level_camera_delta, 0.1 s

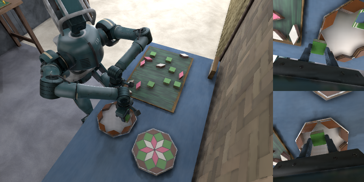R -63 825 439, 0 100 0, -43 0 -90, 41. L -111 823 575, 0 100 0, -43 0 -90, 41. Base. Camera 902, 0 80 60, 100 0 0

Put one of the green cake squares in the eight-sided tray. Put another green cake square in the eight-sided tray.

R500500500500500500494 L500500500500500500494 B504477488
